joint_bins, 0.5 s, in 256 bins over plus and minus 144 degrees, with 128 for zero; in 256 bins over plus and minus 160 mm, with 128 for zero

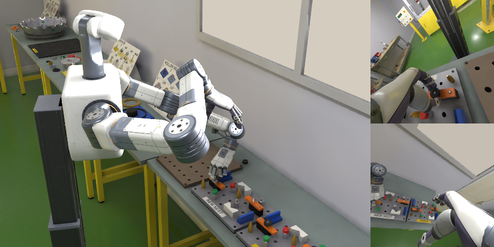R joints 108 50 -81 128 -103 93 -103, 461 -151 454, 0 0 -100, 100 0 0, 96, tips 15 -12 123, 21 106 124, 4 106 125, -13 107 122, -28 104 102. L joints 57 21 -73 56 99 -88 -110, 521 109 62, -2 -2 -100, 76 65 -2, 24, tips 17 -26 125, 24 -65 125, 6 -64 125, -10 -43 56, -22 -42 51. Torso joints 888. Base. Camera 133 -1459 1126, 14 88 -44, 99 -16 -1

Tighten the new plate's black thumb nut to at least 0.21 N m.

128 128 128 128 128 128 128 255 128 128 128 128 128 128 128 128 128 128 128 128 128 128 128 120 140 133 147 123 152 165 96 127 133 127 128 124 128 128 124 128 128 129 132 128 129 131 129 128 128 128
